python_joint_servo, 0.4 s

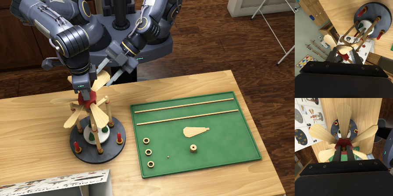R joints 8 43 50 57 -49 101 -61, 559 -166 297, 1 1 -100, -100 0 -1, 17. L joints -48 28 -24 102 -119 -30 137, 484 -108 277, 35 -74 -58, 47 67 -57, 45. Torso joints 530. Base. Camera 1182 -77 1082, -59 10 -80, 16 99 1
right.servo_j([0.141, 0.752, 0.866, 0.988, -0.850, 1.769, -1.056])
right.gripper.move(0.017)
left.servo_j([-0.840, 0.488, -0.427, 1.778, -2.083, -0.530, 2.393])
left.gripper.move(0.045)
torso.move(0.530)
base.move(0.000, 0.000, 0.000)

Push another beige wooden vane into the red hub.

right.servo_j([0.142, 0.752, 0.866, 0.989, -0.850, 1.769, -1.056])
right.gripper.move(0.000)
left.servo_j([-0.840, 0.508, -0.429, 1.751, -2.084, -0.537, 2.403])
left.gripper.move(0.035)
